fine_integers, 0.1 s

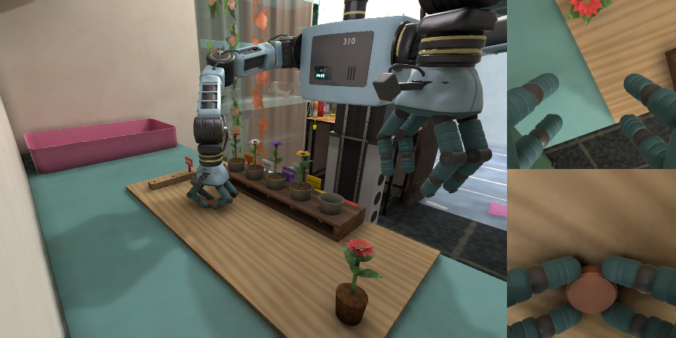R 522 -89 5, 0 0 -100, 50 -87 0, 13, tips 19 -14 108, 19 15 108, -19 15 108, -19 -15 108. L 489 364 237, 0 0 -100, -42 -91 0, 48, tips 19 32 131, 19 -32 131, -19 -32 131, -19 32 131. Base. Camera 869 454 368, -63 -69 -36, -74 67 0
52247,-8930,530,30322,8131,-40,1252,1854,-1419,10794,1857,1453,10811,-1857,1480,10813,-1857,-1456,10791,48945,36381,23737,30628,-6818,-23,4803,1872,3182,13142,1857,-3241,13141,-1857,-3216,13096,-1857,3178,13117,0,0,0

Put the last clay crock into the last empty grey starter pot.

52365,-8938,5659,30330,8117,-42,1136,1854,-1424,10773,1857,1340,10772,-1857,1372,10777,-1857,-1356,10791,48941,36386,23745,30627,-6819,-24,4786,1872,3184,13139,1857,-3199,13135,-1857,-3174,13090,-1857,3182,13111,-13,-1,1
